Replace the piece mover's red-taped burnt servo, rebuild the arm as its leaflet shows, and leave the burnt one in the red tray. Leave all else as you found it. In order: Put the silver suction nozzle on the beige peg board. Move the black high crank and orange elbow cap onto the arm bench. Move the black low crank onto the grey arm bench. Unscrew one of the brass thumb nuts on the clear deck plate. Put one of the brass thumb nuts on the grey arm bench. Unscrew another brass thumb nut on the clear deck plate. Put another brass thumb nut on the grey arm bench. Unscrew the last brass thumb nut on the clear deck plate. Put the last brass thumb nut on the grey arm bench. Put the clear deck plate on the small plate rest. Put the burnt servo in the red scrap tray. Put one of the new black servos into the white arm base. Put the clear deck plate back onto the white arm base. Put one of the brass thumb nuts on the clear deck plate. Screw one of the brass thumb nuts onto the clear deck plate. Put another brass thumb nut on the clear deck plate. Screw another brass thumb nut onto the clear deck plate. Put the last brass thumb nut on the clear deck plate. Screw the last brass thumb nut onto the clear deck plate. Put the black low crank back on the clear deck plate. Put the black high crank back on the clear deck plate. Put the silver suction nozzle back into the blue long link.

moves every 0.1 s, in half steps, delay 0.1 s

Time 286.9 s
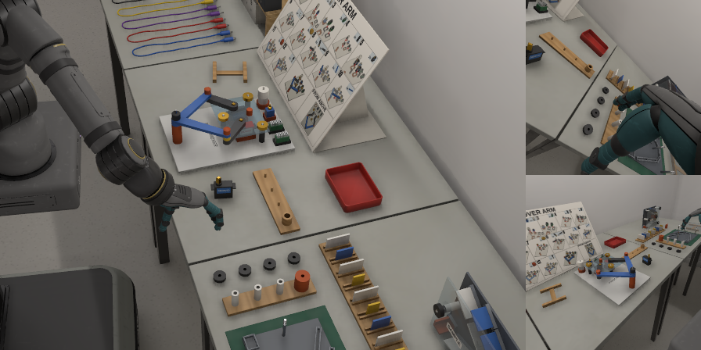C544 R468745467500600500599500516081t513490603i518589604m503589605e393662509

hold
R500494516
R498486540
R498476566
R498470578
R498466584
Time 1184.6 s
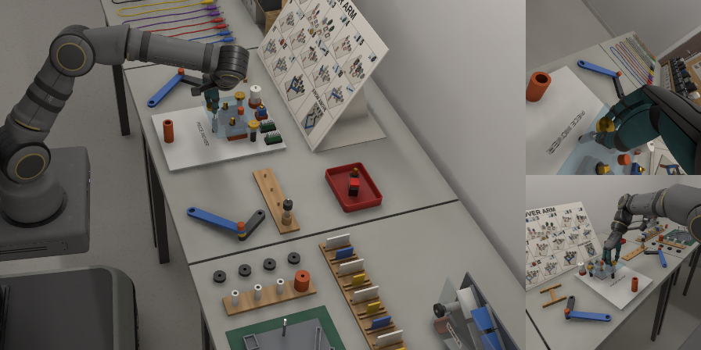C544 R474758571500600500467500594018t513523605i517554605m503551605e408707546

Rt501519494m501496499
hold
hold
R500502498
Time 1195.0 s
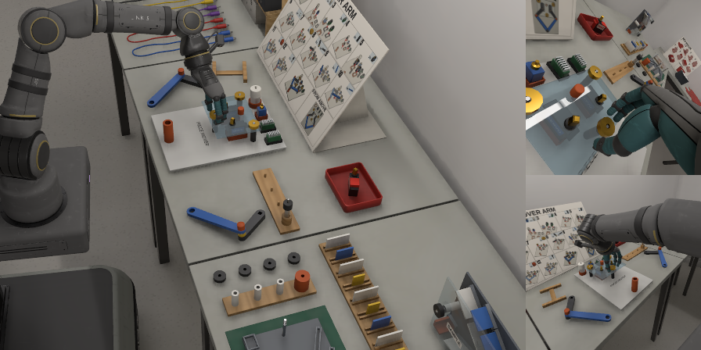C544 R475765571500600500549500413037t512515605i518564605m503564605e387707564

R502484498500452500500
R502490498500430502500
R502494498500414502500
R500498500500404500500
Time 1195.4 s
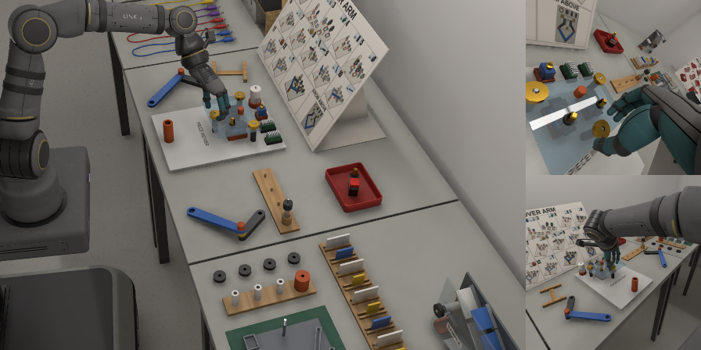C544 R475762571500600500569500427037t512515605i518564605m503564605e384703559

R500498500500400500500
R500500502500400500500
R500500502500400500500
R500500500502400500500
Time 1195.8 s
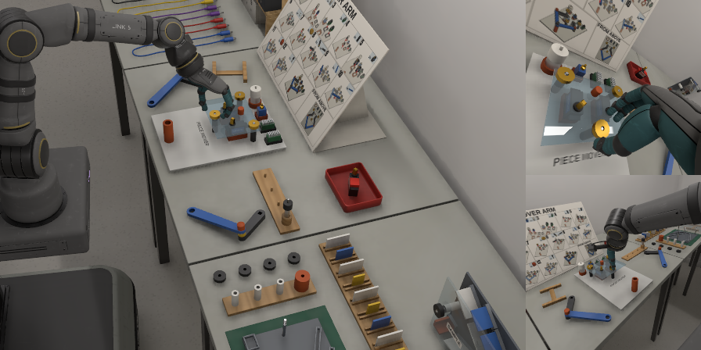C544 R475762571500600499596500472037t512515605i518564605m503564605e381696543

R500500500502400500500
R500498498502398500500
R500498498500400500500
R502496496500400500500
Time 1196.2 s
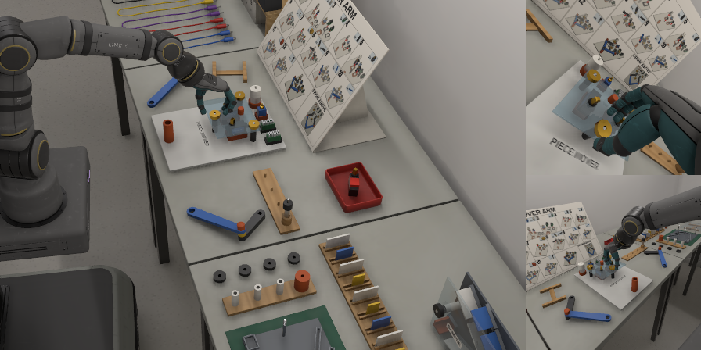C544 R474762571499600500595501530037t512515605i518564605m503564605e381694531

R502496498500398498500
R502496500502398498500
R502496502504396498500
R504496504504396498500e558524568
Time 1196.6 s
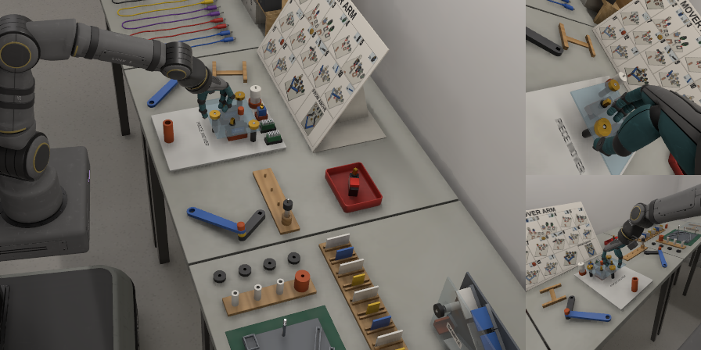C544 R474762571499600498572502569037t512515605i518564605m503564605e383695534

R502498504504396498500
R502500502504396500500
R500502500502398500500
R500502498502398500500
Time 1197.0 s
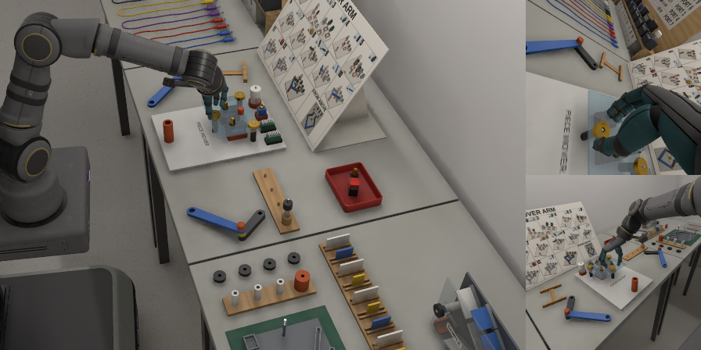C544 R474762571500600499519501598037t512515605i518564605m503564605e396700545

R500502498502406500500
R500500498502418502500
R500504498500440502500
R500510498500464502500e532526512
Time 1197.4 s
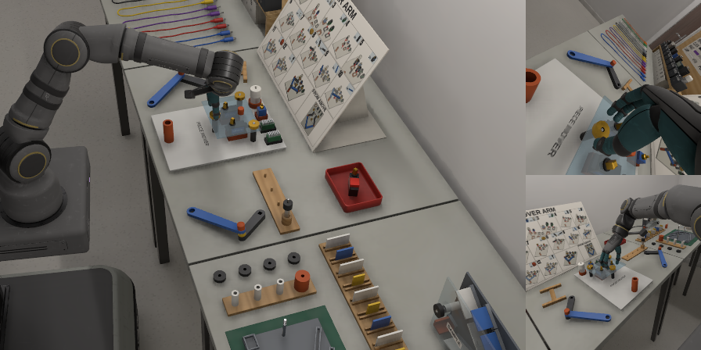C544 R474762571500600500474500596037t512515605i518564605m503564605e407707548

R500516498
R500518498
R500516498
hold
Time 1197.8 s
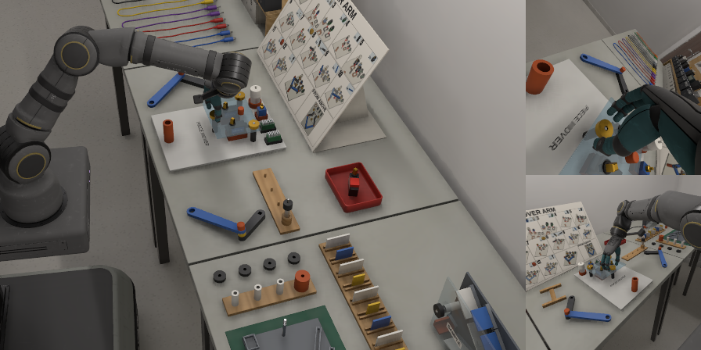C544 R474764571500600500466500594037t512515605i518564605m503564605e409708549

hold
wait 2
Rt500506499i499498500m500497500
Rt500508499i499495500m500495500
Rt500507500
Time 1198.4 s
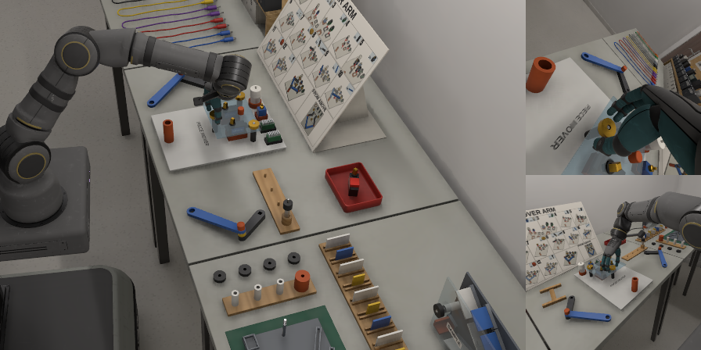C544 R474765571500600500467500594036t512515605i518564605m503563605e409709549

Ri500496500m500495500
Rt500498500i500496500m500495500
Ri500496500m500495500
Ri500496500m500495500
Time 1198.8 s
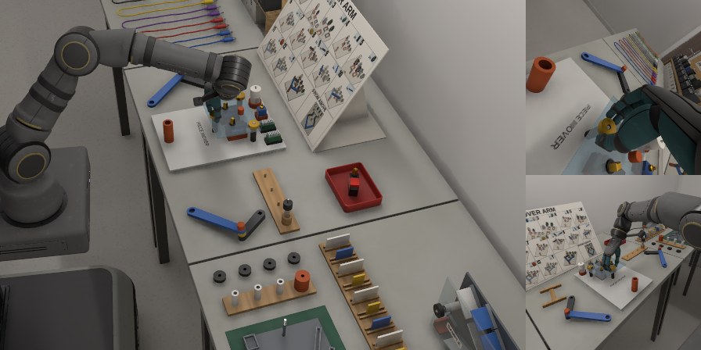C544 R474765571500600500467500594025t512520605i517558605m503557605e409709549

Ri500496500m500495500
Ri500496500m500497500
Ri500495500m500501500
Rt501504499i500498499m500498499
Rt501511498i500495498m500496498
Rt502516496i500491496m500494497
Rt501510498i500493498m500496498
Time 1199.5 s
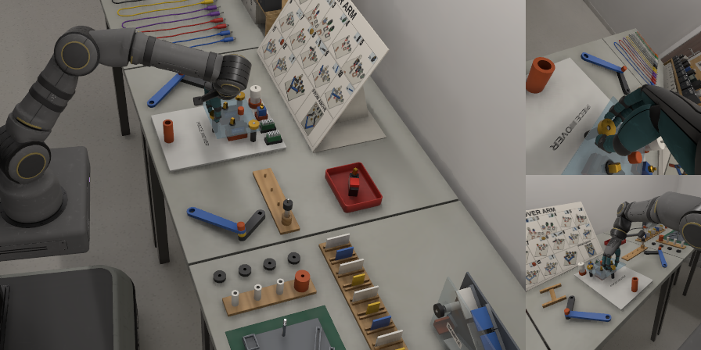C544 R474765571500600500467500594020t513521604i518553605m504553605e409709549

hold
Rm501496499
Rt500509498
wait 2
R500500500500508500500
R500500500500524500500
R500500500500542500500
R502500498500558500500
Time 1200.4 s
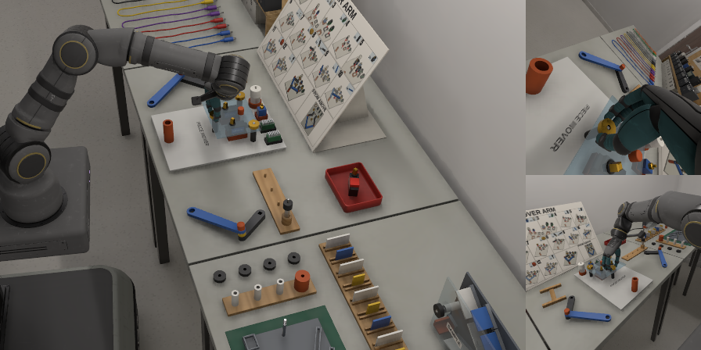C544 R474765571500600500475500597019t512521604i518553605m504553605e407707549

R502500498500566500500
R502500498500570500500
R502500498500572500500e440468484
R502500498500572500500
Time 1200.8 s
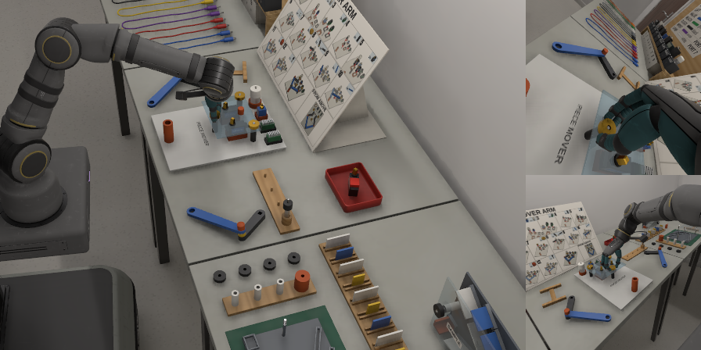C544 R474765571500600500506500600019t512521604i518553605m504553605e401703547

R502500498500572500500i499495498m500495498
R502498498500572498500
R502498498500572498500
R502498498500572498500
